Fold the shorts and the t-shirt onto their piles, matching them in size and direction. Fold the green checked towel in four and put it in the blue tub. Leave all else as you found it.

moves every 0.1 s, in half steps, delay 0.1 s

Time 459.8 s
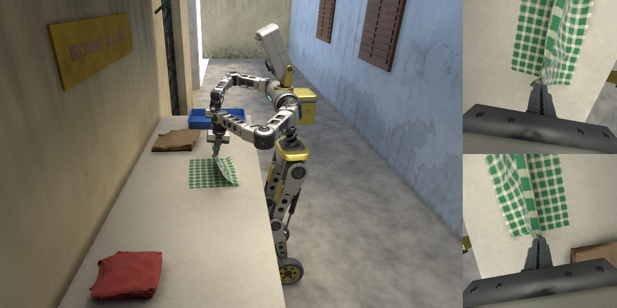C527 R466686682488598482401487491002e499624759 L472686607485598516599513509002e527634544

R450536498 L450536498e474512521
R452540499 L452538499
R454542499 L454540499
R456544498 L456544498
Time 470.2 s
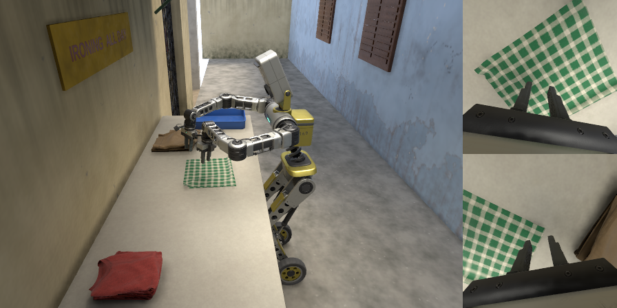C527 R431713681489599494438498578033e488653735 L461711641488599506562503579032e501662574

R506504501500528498500 L539506559501466496500
R506506501501528498500 L540508562501466496500
R508506500501528496500 L541510566499466496500
R509508502499528496500 L542510570499466496500
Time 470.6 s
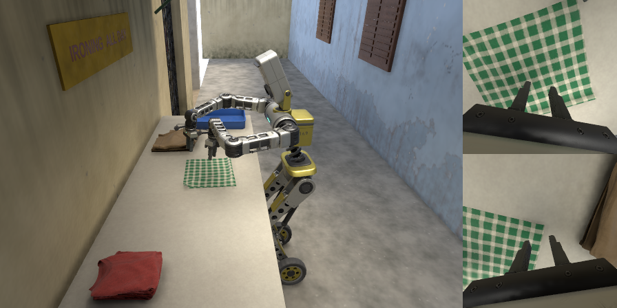C527 R432714682490599496456499590037e488653735 L470713654490599503539501592037e497663584

R509512502500526498500 L540512573501466496500
R509512502500526498500 L540514573501466496500
R508512500501526498500 L542516572501466496500
R509512502501526498500 L542516572500468498500
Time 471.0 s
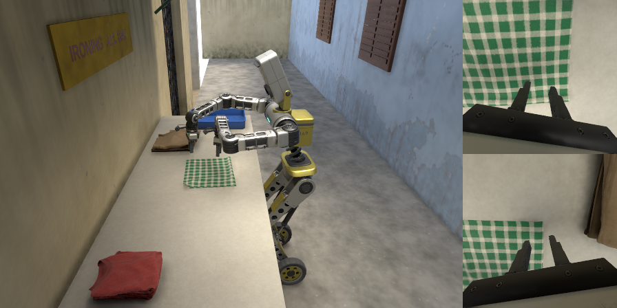C527 R434717682491600498476499597037e488654735 L479716671493600501514500599037e495665599

R508512500499522496500 L537516567500472498500
R507512502500520498507 L531514558501476498507
R504510501500516498500 L525512545501482498500
R504506499500510498500 L518508533501486498500
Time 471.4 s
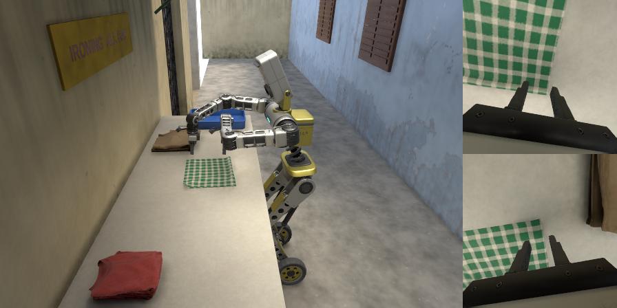C527 R435719682493600499491500600044e488655735 L486719684495600500496500600044e495667612

L511504518
hold
R500500500
hold
hold
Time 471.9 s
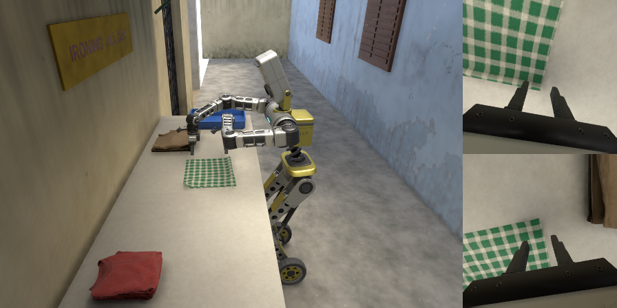C527 R436720682493600499493500600044e488655735 L488720686495600500493500600044e495668614

hold
R500506500 L498504499498500500500
R498510500 L496510499
R498516500498502499500 L496516501498500499500
R498520500 L498520500498500499500
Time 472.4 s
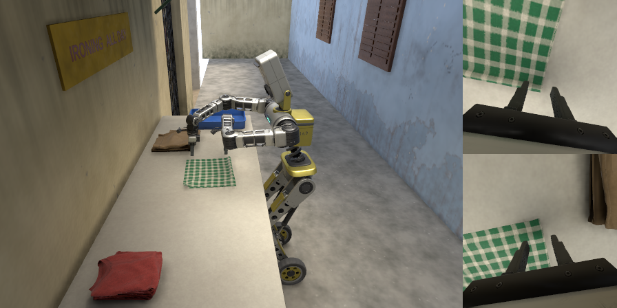C527 R436722682494600499493501600044e488656735 L487722686496600498493501600044e495668615

R499524502496500499500 L498524500496500499500
R499526502496498499500 L496526499496500499500
R499528502496500499500 L496526499496500499500
R500528498496500499500 L498526500498500499500
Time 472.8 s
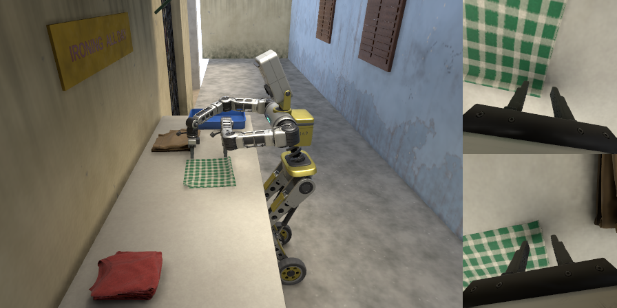C527 R435727683494600496493503600044e488658735 L486727686496600496493504600044e496670616

R500524500 L500526502
R500522500 L500524500
R500518500 L500516500
R500512500 L500510500
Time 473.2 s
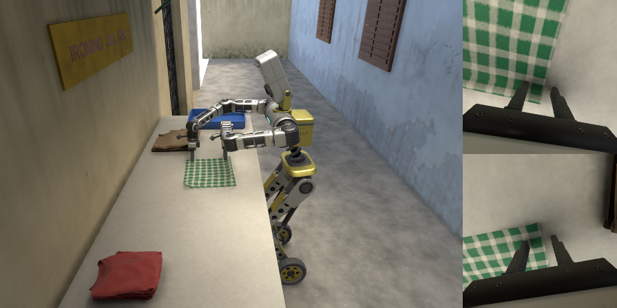C527 R435732683495600495493505600044e488662735 L486732686497600495493505600044e497673617

L500508500
hold
L500508500498500499500
hold
hold
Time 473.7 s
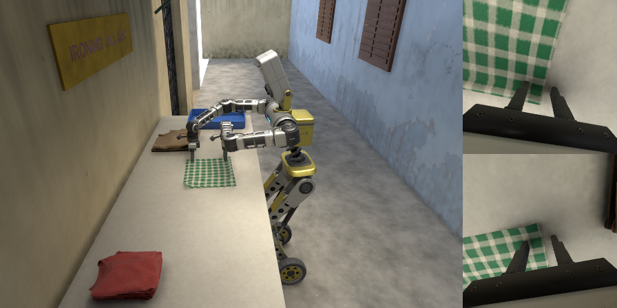C527 R435732683494600495493504600044e488662735 L486732686497600495493505600044e497673617

R499508496500500498494 L501508496498500500494
R501508494500500498487 L501508494498500500488
R500508490 L500508490
R501508494500500500494 L499506488498500499492
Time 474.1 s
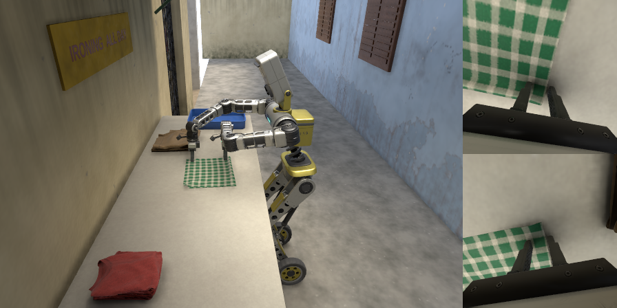C527 R435732682495600495493505600031e488662734 L486732686497600495493504600032e496673617

R502508491 L501506485
R501508494500500500492 L500508490500500500492
R502508491 L500506490
R502510491500500500492 L499508488498498500491
